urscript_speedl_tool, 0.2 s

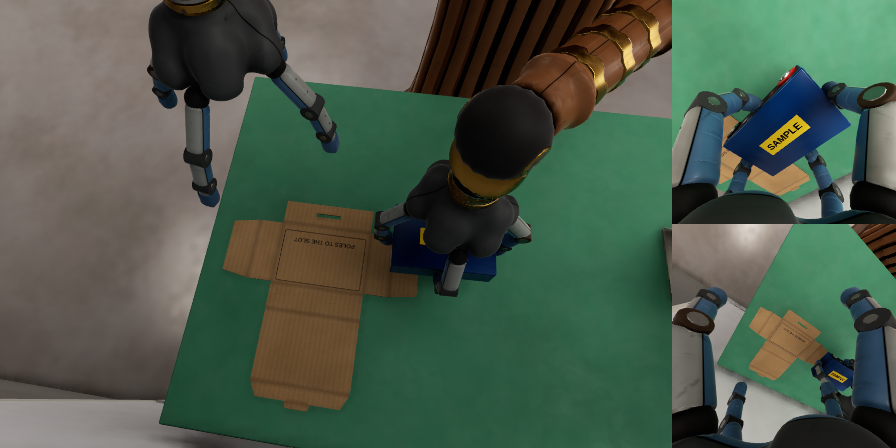R -126 444 324, 0 100 0, 95 0 -32, 195, tips 0 -110 179, 109 0 179, 0 109 179, -109 0 179. L 137 613 219, 0 100 0, 99 0 -11, 141, tips 0 80 179, 56 -1 178, 0 -80 179, -54 -1 178. Base. Camera 708, -3 93 38, 100 3 0

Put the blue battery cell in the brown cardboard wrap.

speedl(in_tool([0.000, 0.000, 0.000, 0.00, 0.00, 0.00]), a=5) # right
rq_move(0) # right
set_thumb([0.000, 0.000, 0.000]) # right
set_index([0.000, 0.000, 0.000]) # right
set_middle([0.000, 0.000, 0.000]) # right
set_ring([0.000, 0.000, 0.000]) # right
speedl(in_tool([0.007, -0.056, 0.005, -0.01, 0.01, 0.55]), a=5) # left
rq_move(91) # left
set_thumb([0.000, 0.000, 0.000]) # left
set_index([0.000, 0.000, 0.000]) # left
set_middle([0.000, 0.000, 0.000]) # left
set_ring([0.000, 0.000, 0.000]) # left
set_base([0.000, 0.000, 0.00])
